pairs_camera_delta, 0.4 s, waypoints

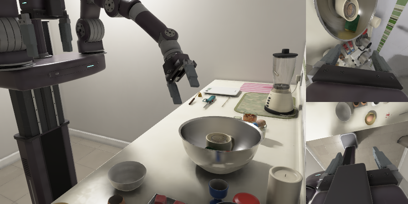R -261 -135 606, 5 95 31, -50 29 -82, 94. L 102 -30 751, 22 87 -45, 41 -50 -76, 94. Camera 457, -5 -95 -31

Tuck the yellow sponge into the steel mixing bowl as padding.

done
